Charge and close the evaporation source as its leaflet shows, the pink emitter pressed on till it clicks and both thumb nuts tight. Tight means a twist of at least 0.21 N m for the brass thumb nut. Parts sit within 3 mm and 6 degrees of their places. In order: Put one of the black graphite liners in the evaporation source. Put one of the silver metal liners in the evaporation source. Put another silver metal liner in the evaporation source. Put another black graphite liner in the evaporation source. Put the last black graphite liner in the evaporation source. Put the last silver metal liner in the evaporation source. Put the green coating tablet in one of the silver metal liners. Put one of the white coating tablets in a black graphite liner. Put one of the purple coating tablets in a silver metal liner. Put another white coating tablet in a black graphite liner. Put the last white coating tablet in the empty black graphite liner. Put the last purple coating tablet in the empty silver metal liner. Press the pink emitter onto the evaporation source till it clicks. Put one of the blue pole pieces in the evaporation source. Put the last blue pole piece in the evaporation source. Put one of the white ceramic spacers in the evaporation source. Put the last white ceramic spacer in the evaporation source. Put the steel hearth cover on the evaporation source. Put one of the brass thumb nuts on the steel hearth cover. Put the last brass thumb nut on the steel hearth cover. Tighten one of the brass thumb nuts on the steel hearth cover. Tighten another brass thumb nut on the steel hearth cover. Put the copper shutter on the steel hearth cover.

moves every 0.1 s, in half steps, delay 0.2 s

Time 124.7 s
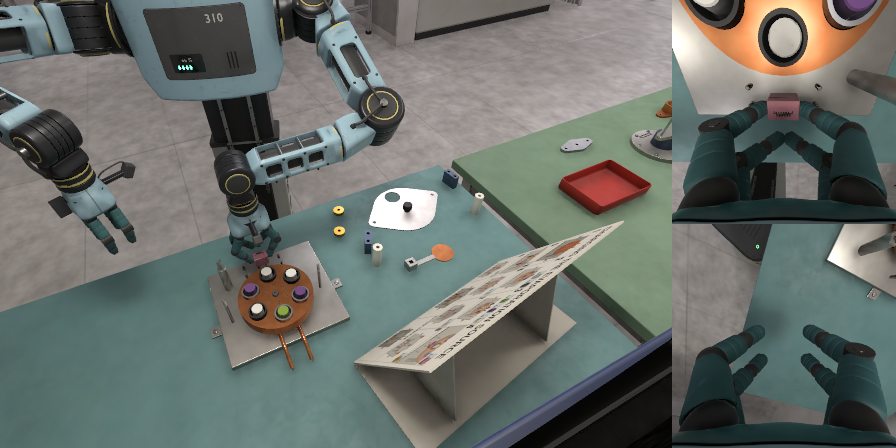C546 R389631372500600500575500433039t518473631i519527631m481528631r481473631e325554408 L451662388500600500409500458027t519521630i519478631m481494627r481508627e519599422

hold
hold
L504498503
L505500502
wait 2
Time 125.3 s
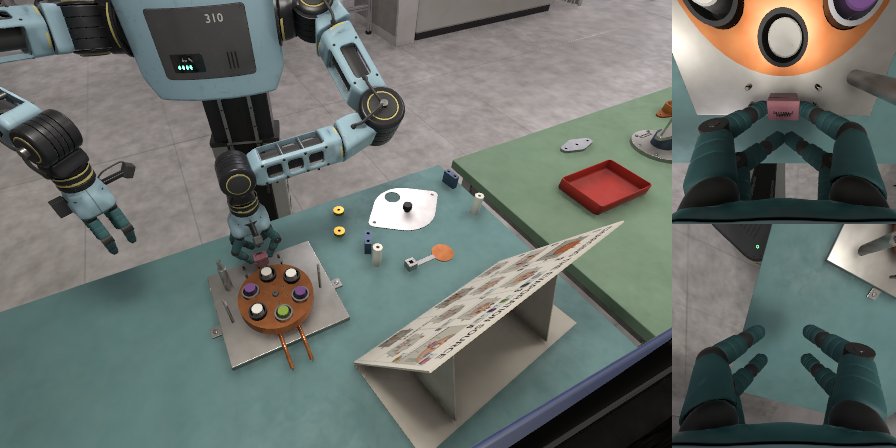C546 R389631372500600500575500433039t518473631i519527631m481528631r481473631e325554408 L451662387500600500409500458027t519521630i519478631m481494627r481508627e519599422

L502498504
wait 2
Lt500489497i500521492m500505498r500495498
L498502501499500498500t500483494i500529487m500512493r500488494
L496504500501500497500i500530487m500513493r500487494
